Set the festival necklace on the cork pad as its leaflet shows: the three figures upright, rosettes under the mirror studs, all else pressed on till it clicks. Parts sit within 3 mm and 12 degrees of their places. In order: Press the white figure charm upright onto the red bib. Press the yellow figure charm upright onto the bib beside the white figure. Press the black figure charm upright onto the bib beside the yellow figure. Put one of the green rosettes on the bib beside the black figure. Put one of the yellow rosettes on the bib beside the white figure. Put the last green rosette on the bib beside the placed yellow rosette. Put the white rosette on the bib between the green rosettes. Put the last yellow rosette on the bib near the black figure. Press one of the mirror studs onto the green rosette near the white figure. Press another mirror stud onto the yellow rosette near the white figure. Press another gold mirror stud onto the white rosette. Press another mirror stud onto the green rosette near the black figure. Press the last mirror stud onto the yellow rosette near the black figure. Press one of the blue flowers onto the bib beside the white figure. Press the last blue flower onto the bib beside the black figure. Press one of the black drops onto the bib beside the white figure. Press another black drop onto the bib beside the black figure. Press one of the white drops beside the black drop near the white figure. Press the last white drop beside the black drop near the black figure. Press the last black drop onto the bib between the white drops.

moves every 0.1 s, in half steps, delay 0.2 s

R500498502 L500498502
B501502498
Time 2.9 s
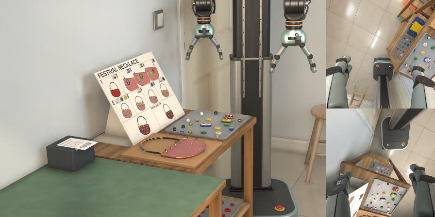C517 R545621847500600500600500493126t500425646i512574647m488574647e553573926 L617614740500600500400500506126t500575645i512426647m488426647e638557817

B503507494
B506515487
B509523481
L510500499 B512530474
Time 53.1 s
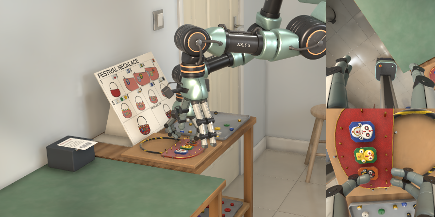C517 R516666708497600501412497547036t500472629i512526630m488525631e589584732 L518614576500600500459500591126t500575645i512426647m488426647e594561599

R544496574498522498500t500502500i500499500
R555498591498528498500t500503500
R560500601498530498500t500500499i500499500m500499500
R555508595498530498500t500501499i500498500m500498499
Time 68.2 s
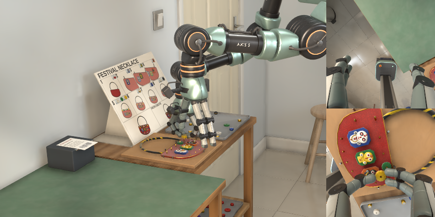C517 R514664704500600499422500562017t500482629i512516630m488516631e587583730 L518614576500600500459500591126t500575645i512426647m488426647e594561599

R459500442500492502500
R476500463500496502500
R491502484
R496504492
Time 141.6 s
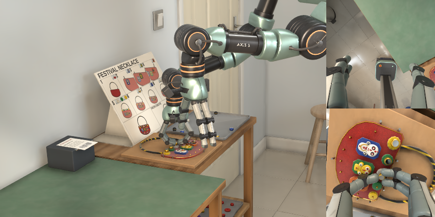C517 R508668699500600500400500510004t500488630i512509631m488509631e580582723 L518614576500600500459500591126t500575645i512426647m488426647e594561599

Ri500504500
hold
Ri500502500m500502500
R502496500
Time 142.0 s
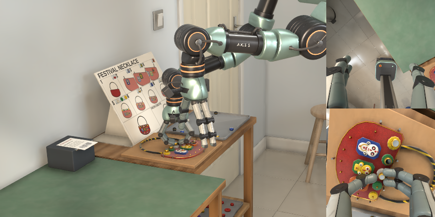C517 R508668699500600500400500510011t500484630i512513630m488513631e580582723 L518614576500600500459500591126t500575645i512426647m488426647e594561599

R502488500
R500478500t500501499
R488482501500500504500
R478492501500500506500
R482504501500500506500
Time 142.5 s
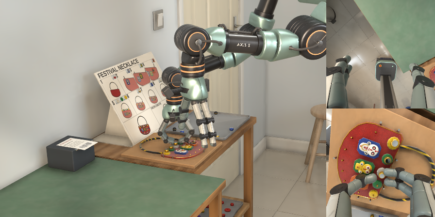C517 R508667699500600500400500510013t500484630i512514631m488514631e580583723 L518614576500600500459500591126t500575645i512426647m488426647e594561599

R494510500
hold
Rt500500501
hold
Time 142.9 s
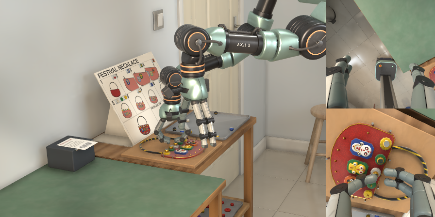C517 R505667700497600500401497510012t500485629i512514631m488514631e579582723 L518614576500600500459500591126t500575645i512426647m488426647e594561599

hold
R500490498t500490502i500509500m500509500
R500480498t500479501i500517500m500517500
R502470500t500476506i500524510m500524510
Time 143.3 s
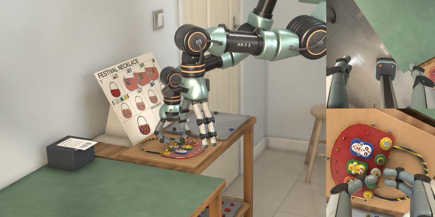C517 R505667700497600500401497510012t500485629i512514631m488514631e579582723 L518614576500600500459500591126t500575645i512426647m488426647e594561599

R504468504502502500500t500478513i500527516m500527516
R507470514500508500500t500475514i500528514m500528514
R510476530500516502500t500475510i500523507m500523507
R513486555500530504500t500472504i500527502m500526502
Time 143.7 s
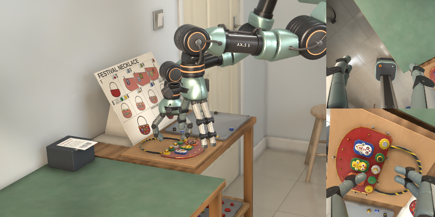C517 R505662700496600500401496511067t500458639i512542643m488542643e580582724 L518614576500600500459500591126t500575645i512426647m488426647e594561599

R516496577502542504500t500483502i500519500
R521498597502552504500t500489500i500513499m500513499
R524498605502558506500t500495499
R524498611502560506500
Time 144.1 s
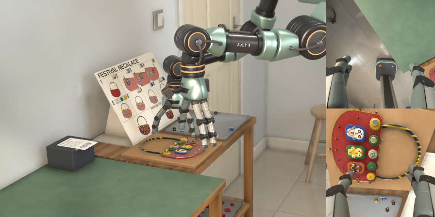C517 R507660713494600502406494534126t500429646i512572647m488572647e584582734 L518614576500600500459500591126t500575645i512426647m488426647e594561599

R522498609504560506500
R522498609504560506500
R524498609504560504500
R521502599504554504500
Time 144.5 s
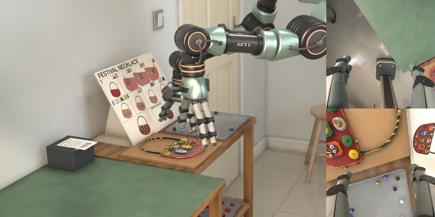C517 R512660739492599508434489574126t500425645i512574646m488574647e589575755 L518614576500600500459500591126t500575645i512426647m488426647e594561599

R519506591506550504500
R516510567504538502500
R510508543502526502500
R507504520502512500500
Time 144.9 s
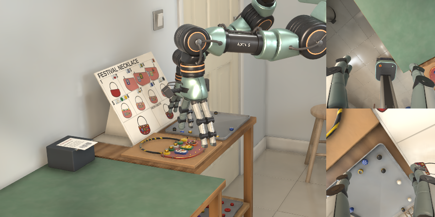C517 R515661756494599513461485591126t500425645i512574646m488574647e590570763 L518614576500600500459500591126t500575645i512426647m488426647e594561599

hold
hold
hold
hold
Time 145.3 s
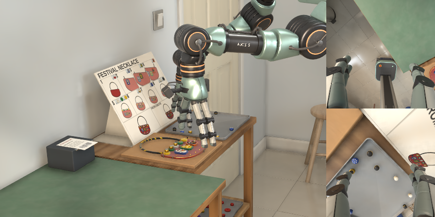C517 R516662760495599515468485594126t500425645i512574646m488574647e589568765 L518614576500600500459500591126t500575645i512426647m488426647e594561599

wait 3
R504506498
R504516498
R504518498
R502510500
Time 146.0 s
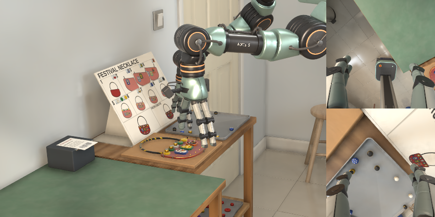C517 R516663760495599515468485593126t500425645i512574646m488574647e589569764 L518614576500600500459500591126t500575645i512426647m488426647e594561599

R502504500
hold
R506498502
R508498506t500501501
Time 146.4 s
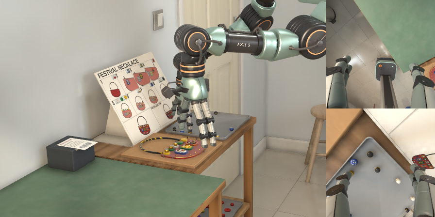C517 R516665760495599514468485593126t500424645i512574646m488574647e589570762 L518614576500600500459500591126t500575645i512426647m488426647e594561599

R513498509
R515498509
R515498509
R512500507
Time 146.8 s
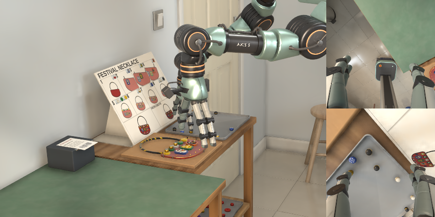C517 R518665761495599514468485594126t500424645i512574646m488574647e590570763 L518614576500600500459500591126t500575645i512426647m488426647e594561599

hold
R504498502t500502500
R502492500
R502488500
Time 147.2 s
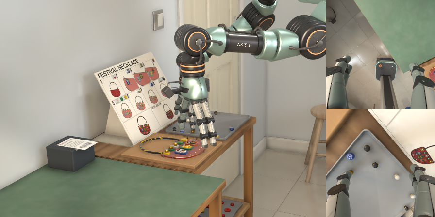C517 R519665762495599514468485594126t500424645i512574646m488574647e591568765 L518614576500600500459500591126t500575645i512426647m488426647e594561599

hold
R502494498t500499500
hold
hold
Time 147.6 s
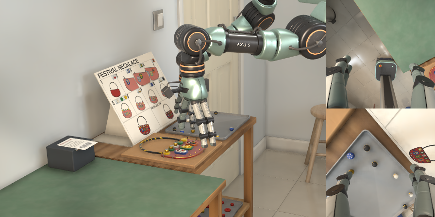C517 R519664762495599515468485593126t500425645i512574646m488574647e591568766 L518614576500600500459500591126t500575645i512426647m488426647e594561599

R506496492t500505500i500495500m500496500
R507498486496500500500t500512500i500488500m500488500
R513498473494498498500t500512500i500488500m500488500
R516498463492496496500t500510500i500489500m500489500
R518498455490496497500t500507500i500489500m500489500
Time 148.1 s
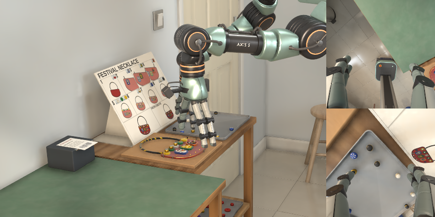C517 R520664760495599513468486594116t500433646i512566647m488566647e592568766 L518614576500600500459500591126t500575645i512426647m488426647e594561599

R519500451488496497500t500505500i500489500m500489500
R519506451488498495500t500505500i500489500m500489500
R518512457488498495500t500506500i500489499m500489499
R512514469492498496500t500507499i500488494m500489494
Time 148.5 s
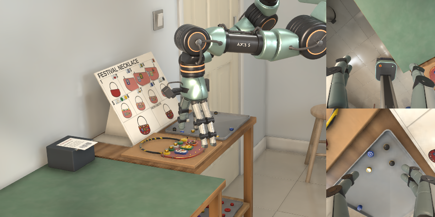C517 R523664751498600506465494593094t500442646i512553647m488553647e593569765 L518614576500600500459500591126t500575645i512426647m488426647e594561599

R509512479494498498500t500508500i500488490m500488490
R505508488t500509499i500487485m500487485
R504502496t500509496i500489489m500489489
Rt500509492i500490493m500490493
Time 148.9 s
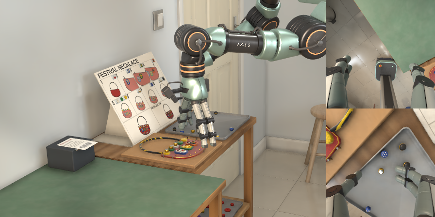C517 R525668745500600500463500593070t500450646i512537640m488538640e594572761 L518614576500600500459500591126t500575645i512426647m488426647e594561599

Rt500509489i500490498m500490498
Rt500512487i500487499m500487499
Rt500511491i500489500m500489500
Rt500508495i500495500m500495500
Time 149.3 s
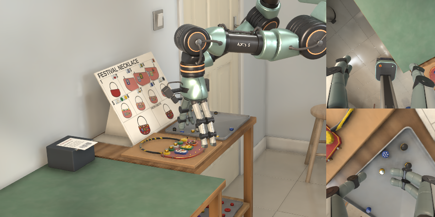C517 R525668744500600500463500593045t500463636i512524631m488525631e594572761 L518614576500600500459500591126t500575645i512426647m488426647e594561599

Rt500506499i500497500m500496500
Rt500505500m500498500
Rt500508500
Rt500507500
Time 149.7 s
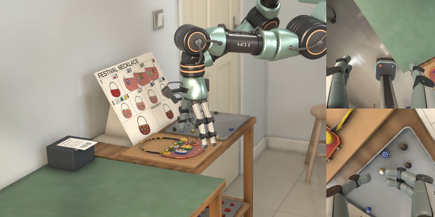C517 R525668744500600500464500593026t500473629i512517631m488517631e594572761 L518614576500600500459500591126t500575645i512426647m488426647e594561599

Rt500506500
Rt500505500
R502504500t500501499i500498499m500498499
R502514500i500499500m500499500
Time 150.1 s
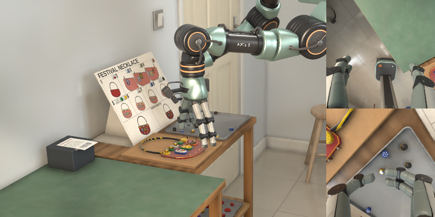C517 R525668745500600500464500593018t500481630i512516630m488515631e594572761 L518614576500600500459500591126t500575645i512426647m488426647e594561599

R502522500t500501499i500498499m500498499
R502522500t500501500i500500501m500499500
R502516500t500502501m500501501
R502510498i500501501
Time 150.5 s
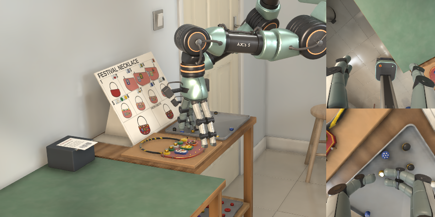C517 R525672745500600500464500593014t500482629i512514630m488514630e593574758 L518614576500600500459500591126t500575645i512426647m488426647e594561599

R502504498m500501500
Rm500501500
R502498500
hold
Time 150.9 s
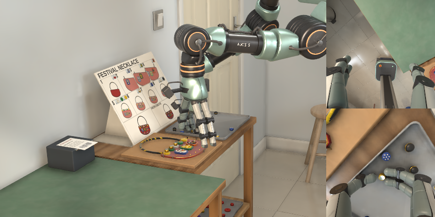C517 R525674745500600500463500593014t500484630i512515631m488515631e593575757 L518614576500600500459500591126t500575645i512426647m488426647e594561599

hold
Rt500505500i500495500m500495500
hold
R502494500t500505500i500495500m500495500
R502490500t500504500i500495500m500495500
R504484500t500499500i500495500m500499500
R504478500i500494499m500500499
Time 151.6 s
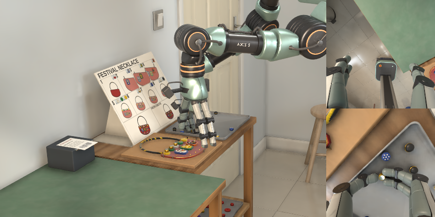C517 R525674745500600500464500593006t500488630i512511631m488511631e593574757 L518614576500600500459500591126t500575645i512426647m488426647e594561599

R504478500t500501498i500499499m500498498
Rt500504498m500497499
Rt500504498i500500499
Rt500503499
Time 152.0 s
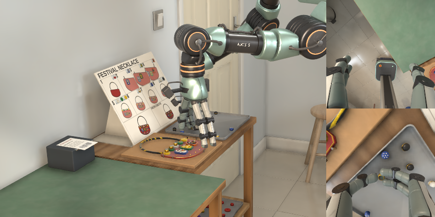C517 R525670745500600500463500593005t500487630i512507631m488510630e594573760 L518614576500600500459500591126t500575645i512426647m488426647e594561599

Rt500502499
R502490498
R502480498
R500472492500496500500
